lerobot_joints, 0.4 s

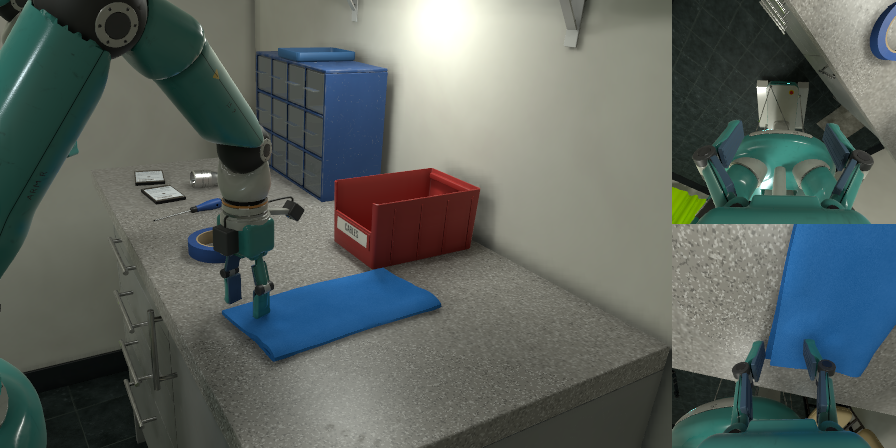R joints 24 11 117 -26 46 17, 375 -389 26, 0 0 -100, -41 -91 0, 50. L joints -37 30 83 -16 80 42, 439 -2 192, 0 0 -100, 0 -100 0, 96. Torso joints 537. Camera -321 -706 454, 90 24 -37, 27 -96 4
{"right_j1.pos": 24.3, "right_j2.pos": 11.2, "right_j3.pos": 117.3, "right_j4.pos": -25.8, "right_j5.pos": 45.9, "right_j6.pos": 17.4, "right_grip.pos": 52, "left_j1.pos": -36.8, "left_j2.pos": 29.7, "left_j3.pos": 83.5, "left_j4.pos": -16.2, "left_j5.pos": 79.6, "left_j6.pos": 41.5, "left_grip.pos": 100, "t1.pos": 537.4}

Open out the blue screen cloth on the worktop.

{"right_j1.pos": 24.7, "right_j2.pos": 12.3, "right_j3.pos": 117.8, "right_j4.pos": -26.6, "right_j5.pos": 44.3, "right_j6.pos": 18.0, "right_grip.pos": 52, "left_j1.pos": -36.8, "left_j2.pos": 29.9, "left_j3.pos": 83.3, "left_j4.pos": -16.2, "left_j5.pos": 79.6, "left_j6.pos": 41.5, "left_grip.pos": 100, "t1.pos": 537.3}
